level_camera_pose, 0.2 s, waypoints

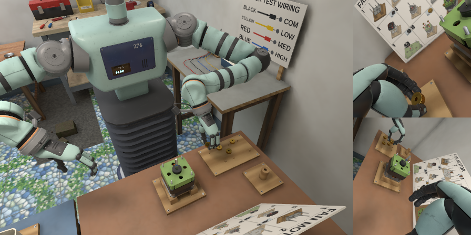R -273 452 325, 0 100 0, 100 0 -8, 65, tips 12 1 104, 20 78 105, 5 79 105. L 83 569 502, 0 100 0, -59 0 81, 15, tips 13 -25 104, 20 -52 105, 6 -51 105. Base. Camera 664, -3 66 75, 100 5 0
R432613331500600500600500492065t500500500i500500500m500500500 L521642375500600500441500581015t500500500i500500500m500500500 B500500500

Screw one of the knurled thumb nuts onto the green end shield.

Ri500501500 L516636366500600500438500579000t501492498i499504499m499504498
